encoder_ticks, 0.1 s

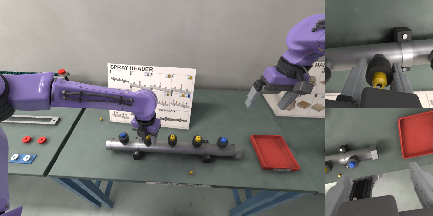R joints 162 -1 -10 95 28 -81 12, 502 -303 288, 0 0 -100, 0 -100 0, 94. L joints 120 28 56 109 -48 -77 -105, 452 90 104, 0 1 -100, 26 97 1, 40. Torso joints 730. Base. Head 5 46. Camera 130 6 627, 69 6 -72, 8 -100 0
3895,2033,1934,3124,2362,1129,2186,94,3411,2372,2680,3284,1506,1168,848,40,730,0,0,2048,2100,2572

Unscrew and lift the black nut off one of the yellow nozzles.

3895,2035,1933,3124,2361,1130,2184,94,3411,2371,2681,3284,1506,1170,849,9,730,0,0,2048,2100,2572
